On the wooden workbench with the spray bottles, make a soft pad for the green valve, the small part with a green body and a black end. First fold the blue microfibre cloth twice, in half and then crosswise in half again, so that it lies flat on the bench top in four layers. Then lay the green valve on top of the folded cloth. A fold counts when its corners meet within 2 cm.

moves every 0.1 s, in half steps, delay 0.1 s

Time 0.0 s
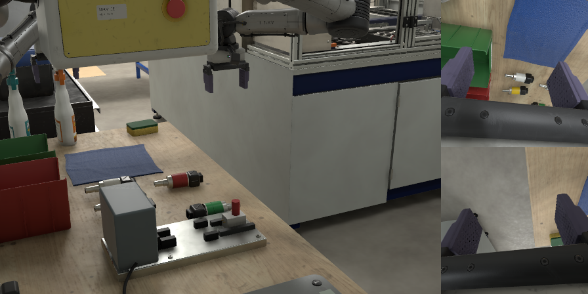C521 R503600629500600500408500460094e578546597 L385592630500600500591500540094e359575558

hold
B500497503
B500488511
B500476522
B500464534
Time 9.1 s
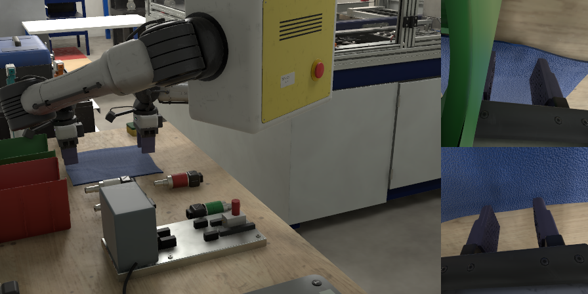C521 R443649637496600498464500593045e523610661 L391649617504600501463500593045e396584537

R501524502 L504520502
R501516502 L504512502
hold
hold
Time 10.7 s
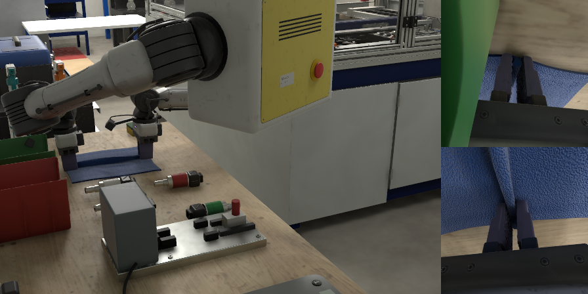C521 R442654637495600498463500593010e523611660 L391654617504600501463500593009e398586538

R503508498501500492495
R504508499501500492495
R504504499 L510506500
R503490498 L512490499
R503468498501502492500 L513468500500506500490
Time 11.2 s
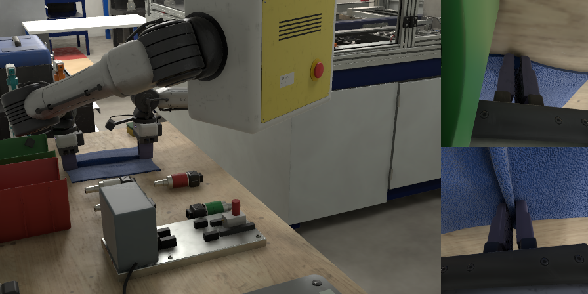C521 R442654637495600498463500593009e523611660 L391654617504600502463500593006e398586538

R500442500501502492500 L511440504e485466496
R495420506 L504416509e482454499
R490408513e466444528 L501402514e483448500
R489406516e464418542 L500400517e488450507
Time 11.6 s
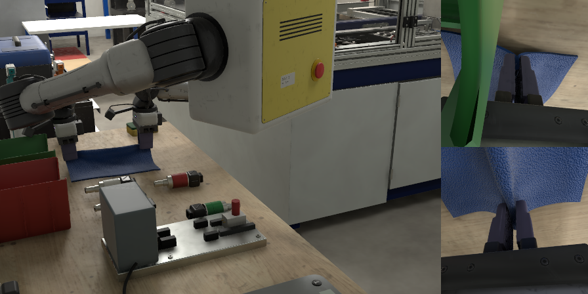C521 R442643637496600499463500593009e521607662 L392643617505600502463500593005e395581536

R490414520e464416539 L502408523e492454513
R490426523e468424531 L502422526e498458517
R490448520e474444519 L501444524
R489466518 L501460522
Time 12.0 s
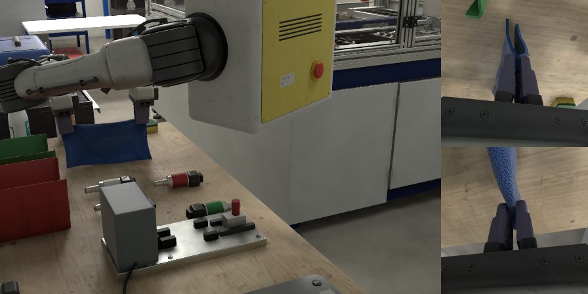C521 R440625640495600499463499593009e518593670 L390626620506600502463501593005e393572538

R494484512 L505478516
hold
hold
L510498503
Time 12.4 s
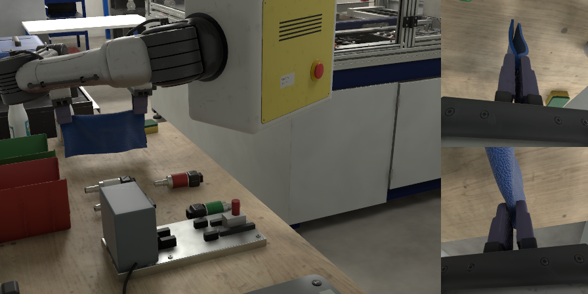C521 R439620643495600498463500593009e517588672 L389621623506600501463501593005e394570541

hold
hold
hold
hold
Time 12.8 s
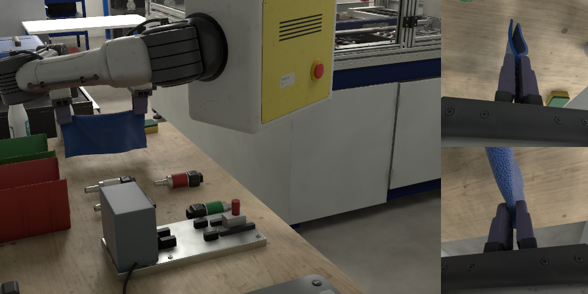C521 R439620643495600499463500593009e517588672 L389621623506600501463501593005e394570541

hold
hold
hold
hold
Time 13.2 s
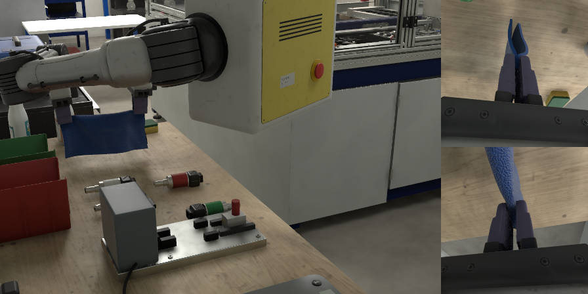C521 R439620643495600499463500593009e517588672 L389621623506600501463501593005e394570541

hold
R504518492502502489500 L512512496502506509500
R510534480500502487500 L516528485502508509500
R518550461 L523544468
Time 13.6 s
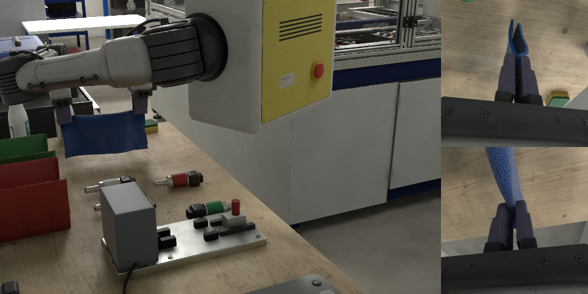C521 R439621643495600499463499593009e517589672 L389622623505600502463500593005e393570540

R523556450 L526550455500508507500
R524560442 L529556446
R526562438 L530560440
R526562438 L530562437
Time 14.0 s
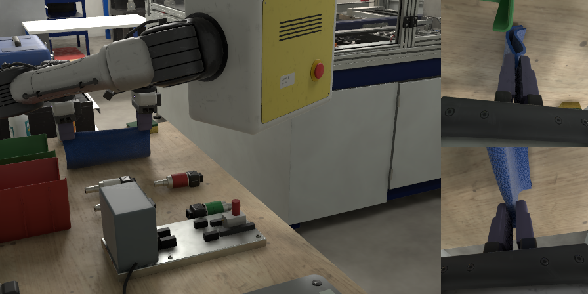C521 R444632633496600498464500593009e518595669 L392632614503600502463500593005e392576532

R526562438 L530562440e495524446
R524558445 L526558445e497520452
R521552452 L523550450e499518458
R517542462 L520540463
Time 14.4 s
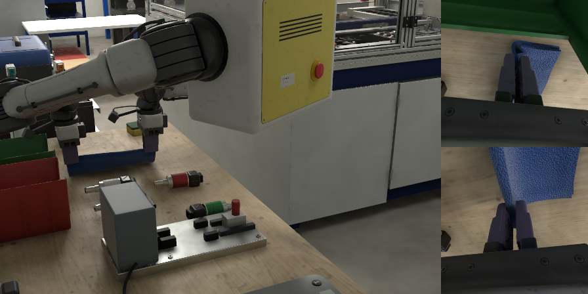C521 R449644621498600498464501593009e519603665 L397644601503600502464499593005e391581521

R512532473501502494529 L515530474501504504533
R506516485 L509514486
R504504492 L507502492
R502494496 L505494496
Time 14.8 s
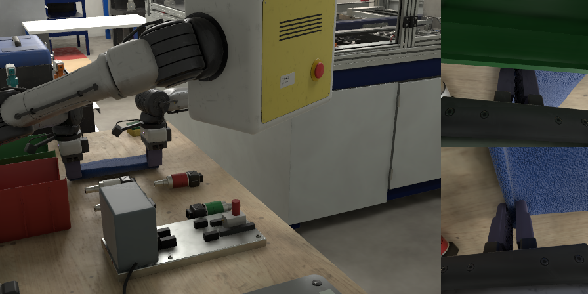C521 R452651615497600499464500593009e520607662 L399651595502600502464499593010e391584516

R502492496 L506492495
R502490493 L507488492501504502500
R501486494 L508484491
R497472500500504493500 L507470492500508503500
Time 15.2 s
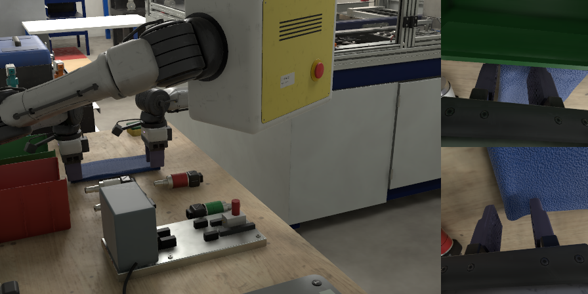C521 R452649613498600499464500593038e519607662 L400650594502600502464499593038e390584514

R493458510500510493520 L508456494500514503520
R484452532500528493500 L515450486502530503500
R476456551498544491500 L524450479506548505500
R462466563497562490500e481470512 L531460472505564506500e488468471
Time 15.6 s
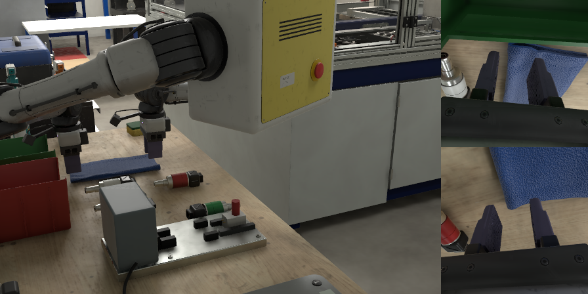C521 R451641615498600499471500596042e518604663 L401643592503600501471499596039e389580512

R447474570498574491500e474466509 L537472470503576508500e490472477
R432482569498582491500 L549482478503582508500e494480489
R423490558500584493500 L562490489503586508500e498488507
R420498540501586492500 L568496504500588507500
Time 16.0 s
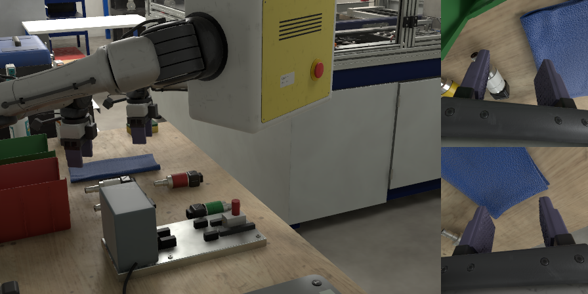C521 R440636629503600497520503598058e513599664 L409636586499600504522496598058e387575507

R418500524502586493500 L567500522500586507500
R422502503502586493500 L564502545500584507500
R433504488502582493500 L554502559502580509500
R452506479504568495500 L537504560500568507500e511490574
